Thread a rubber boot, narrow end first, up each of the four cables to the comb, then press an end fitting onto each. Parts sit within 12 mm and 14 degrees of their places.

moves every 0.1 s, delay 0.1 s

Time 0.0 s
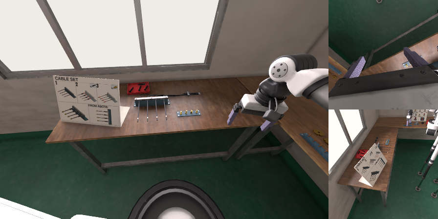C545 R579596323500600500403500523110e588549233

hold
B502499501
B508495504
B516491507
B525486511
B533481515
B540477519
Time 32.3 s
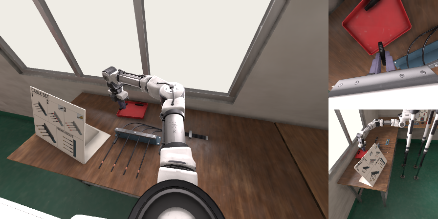C545 R436638389502600500586498449014e511573340

R525501442498496498500e542492491
R524502442498496498500e538493490
R523501441498496498500e533493490
R518500440499496498500e526493491
R511501440499496498500e516494494
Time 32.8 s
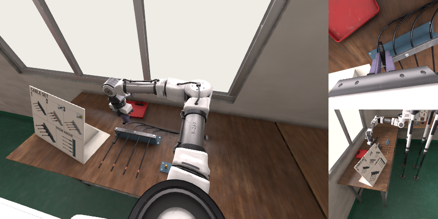C545 R449637360505600499589495455014e532568335

R502501440498496498500e504495498
R494500440498496498500e493496502
R489501440499495498500e484497505
R487501440499495498500e477497506
R486501439499496498500e471497508
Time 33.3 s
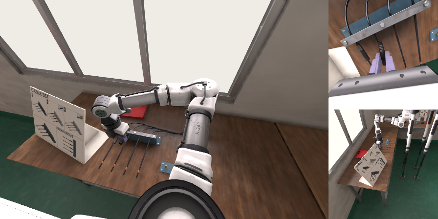C545 R449638330509600499592491462014e533566335

R486501438499496498500e464499508
R485500438499496498500e458498508
R486502440499496498500e454501507
R487501448499497498500e455500505
R489503456499497499500e459501502
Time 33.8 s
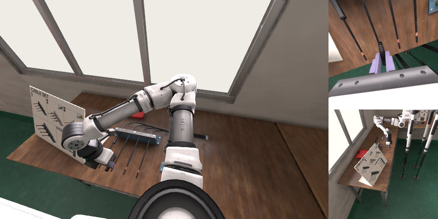C545 R442638299513599499594488469014e514565339

R492508467499498499500
R496515478500498499500
R498521489
R500522498
R501516504
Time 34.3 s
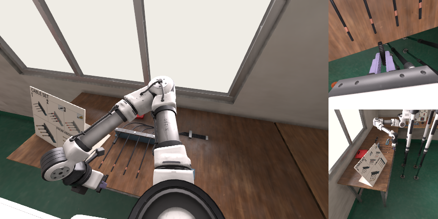C545 R438644284515599500595486473014e499568339

R501508507
R501502506
hold
R501500502
hold
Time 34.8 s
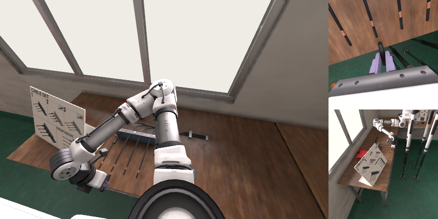C545 R439648286515599499595486473014e500571340

hold
hold
R499500501
R499500503
R499500504
R499500505
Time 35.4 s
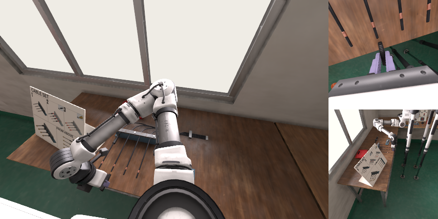C545 R439648287515599500595486473014e501571340

R500500505
R501500505
R501500505
R501500505
R501500505
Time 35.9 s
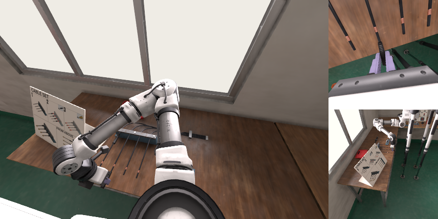C545 R439648289515599499595486473014e503571340

R501500505
R501500505
R501499505e505496500
R501499504e505496500
Re503498500
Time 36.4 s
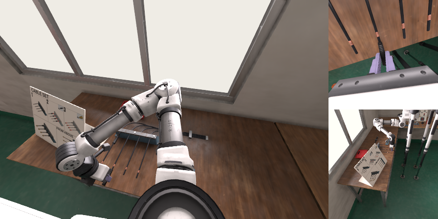C545 R439648292515599499595486473014e505570340

hold
R500500500
hold
R500500501e501497501
R502500509e506496500
R504500517500499500500e514496500
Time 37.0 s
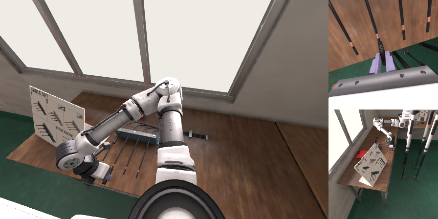C545 R439648292515599499595486473014e505569340

R506501524e519498499
R507500529500499500500e521497498
R509500536501498500500e524496497
R511500542501498500500e527496496
R512501546501498500500e527497496
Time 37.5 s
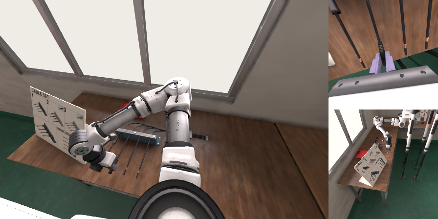C545 R442649305515599500596486474014e515568339

R511501547501498500500e524498496
R510500546501498500500e520498496
R510499543501498500500e517498496
R508499535e512498497
R506500525
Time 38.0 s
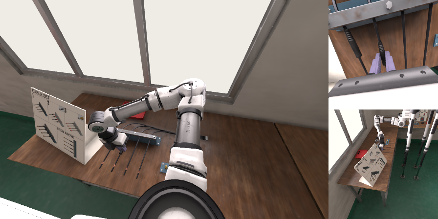C545 R448650328515599501596486478014e526568337

R504501517
R503501511
R502501506
hold
hold
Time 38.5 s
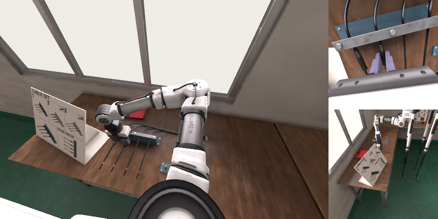C545 R450650336515599502597486478014e529569336

hold
R500500500500500500517
hold
hold
hold
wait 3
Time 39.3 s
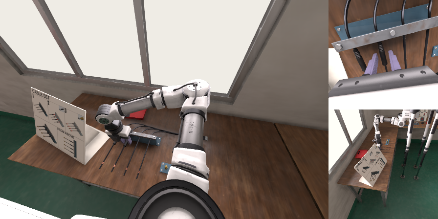C545 R450650336515599502597486478031e529569336

hold
R498488500
R497476502500501500500
R497469504500506500500e500483497
R499472506500512500500e501483496
R502482510501521500500e503489496
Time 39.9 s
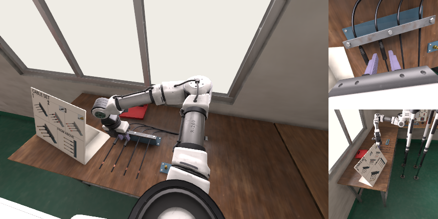C545 R449641337515599501595486473031e529565336

R506493514501527500500e506496497
R508500516501532500500e507499498
R508501517502535500500e507499498
R508501517502537500500e507499498
R509501517502537500500e507499497
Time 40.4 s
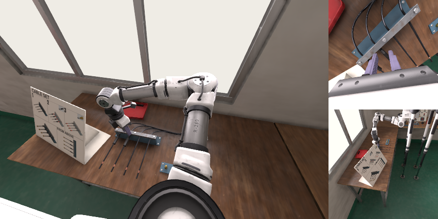C545 R453638345514599496569488429031e532561334

R508501518502536500500e506498498
R508501517502536499500e505499498
R508500517501536499500e504498498
R508502517501536499500e504499498
R507501518501536499500e503498498
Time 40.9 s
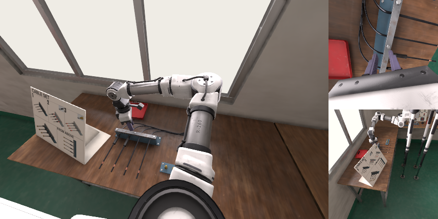C545 R457638353510599491512490401031e535560333

R507500517501536499500e503498499
R507500518501536498500e503498499
R507500518501536498500e502498499
R507501518501536498500e501499499
R507500518500536499500e502498498
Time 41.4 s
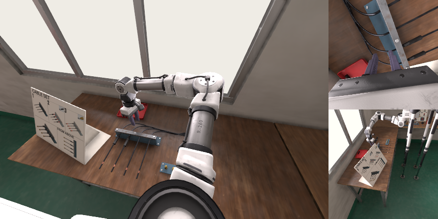C545 R460639362506599487451492413031e536560332

R507500518500537499500e502498499
R507501519500537498500e501499499
R506501519500536498500e500499500
R504502518500536499500e499500500
R502501519499536499500e497499501
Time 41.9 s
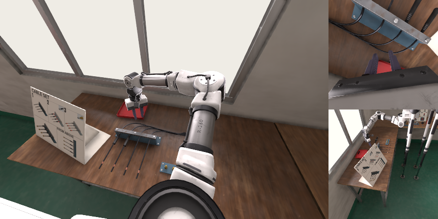C545 R463639371500599485411494455031e537559332

R499501520499536499500e495500502
R497500521499536499500e493500503
R496501520499536499500e492500503
R495500520499536499500e491500503
R494500520499536499500e492500503
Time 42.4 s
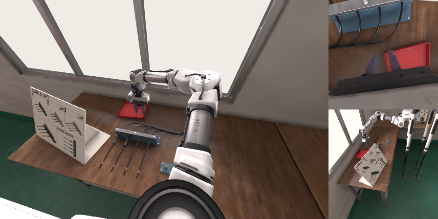C545 R463639382492599485403495523031e534559333

R495500520499536499500e492500503
R495500520499536500500e492499502
R495500520499536500500e492499502
R495500520499536500500e492499502
R495500520498536501500e492498502
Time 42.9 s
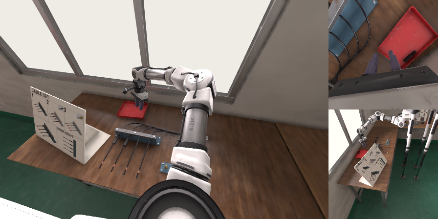C545 R460639392485598490436498577031e530559334

R497501521499537501500
R497500522499537501500
R496500522499536501500
R496499523499534501500e487498503
R495498525499531501500e484499503
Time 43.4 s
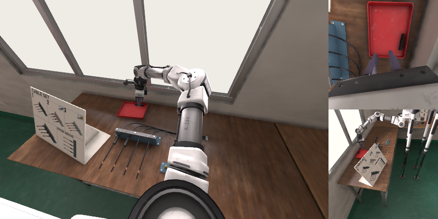C545 R458639403480598499495500600031e526559335

R494498531500521501500e477508506
R494501535500511500500e471519508
R496509530e472523508
R498515520
R499517510
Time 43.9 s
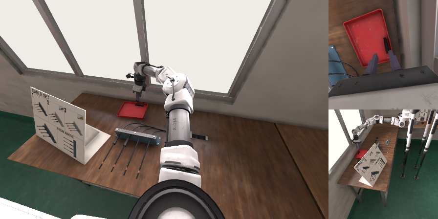C545 R456641418480598503521501598031e514565338

R499512505
R499507502
hold
hold
hold
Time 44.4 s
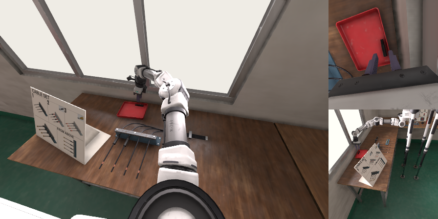C545 R456646420480598504520500598031e510570340

hold
R502509497500499500492
R503518495501498501500
R503524495
R502521498500499500500
R500515499500499500500
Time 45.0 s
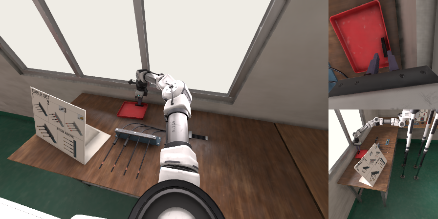C545 R457652418479598504519500598022e513572340

R499510500
hold
R500502500
R500501500
hold
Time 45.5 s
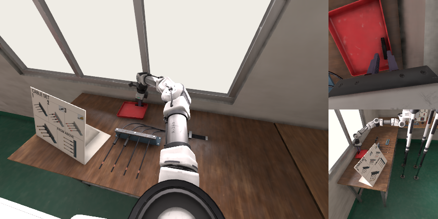C545 R457656418479598504518500598023e512575340

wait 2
R499501499
R499503499
R500505499e497499501
R500507499
R500506499
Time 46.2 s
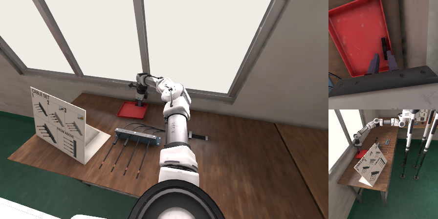C545 R457657418479598504518500598023e512575340

R500506499
R501505499
R500507498
R500508497
R499509497
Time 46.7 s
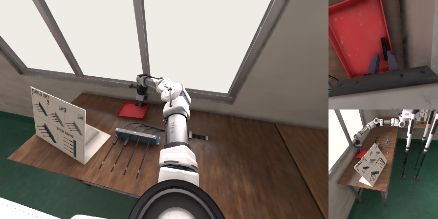C545 R457659418479598505518499598023e512575340

R500501501500500500484
hold
hold
hold
hold
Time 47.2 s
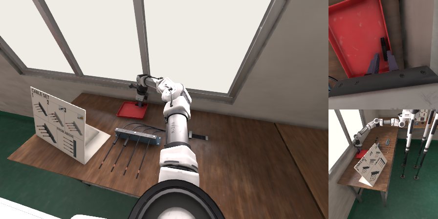C545 R457659418479598506518498598022e512575340

hold
R500501500500500500513
hold
hold
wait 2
R500501500
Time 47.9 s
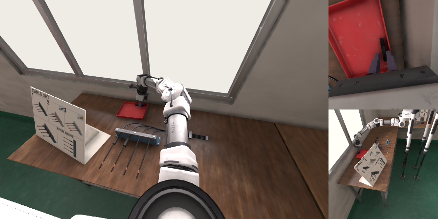C545 R457659418479598505518499598024e512575340

hold
hold
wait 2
R500499500
R499497500
R499497499
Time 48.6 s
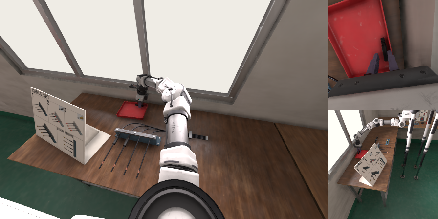C545 R457659418479598505518498598024e513575340

R499498498
R500500498
R500502499
R500502499
R500502498
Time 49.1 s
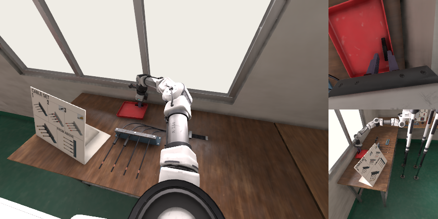C545 R456658417479598505518498598024e513574340

R499501496
R499501495
R499500495
R500500495
R499500495
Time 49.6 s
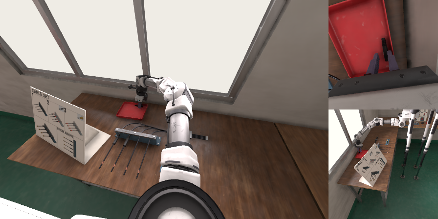C545 R456658415479598506518498598024e515573340

R499501495
R499501496
R500500498
R500499499
R500497500
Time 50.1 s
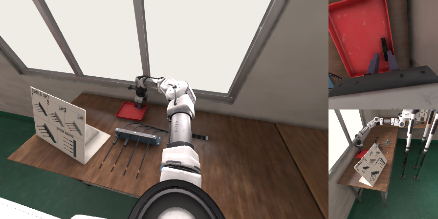C545 R456658413479598506518498598024e516572339

R500496501
R500495504
R501497507
R501499508
R501500507
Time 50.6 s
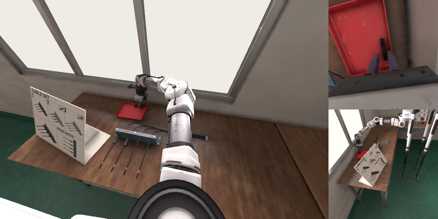C545 R456657415479598505518498598024e515572339

R501500505
R501500503
hold
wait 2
R501500499499501500500
R501500497
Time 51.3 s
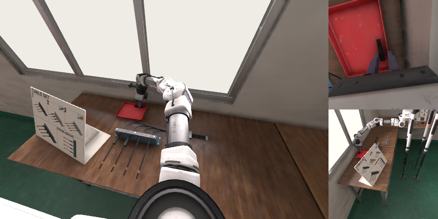C545 R456657417479598505518499598024e514574340

R501500495498502499500
R500500494499501499500e501493499
R500500495
hold
R500501500
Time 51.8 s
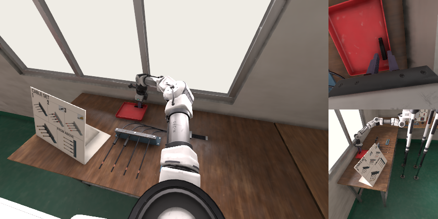C545 R457657415480598504520500598024e514572339

R499503501
R499505500
R500507500
R500509500
R500501500500500500500
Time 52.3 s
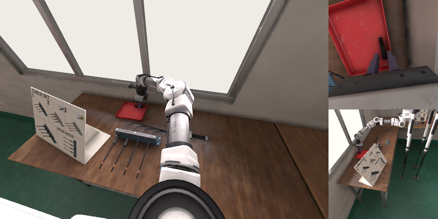C545 R457657415480598504520500598024e514573340

hold
hold
hold
hold
hold
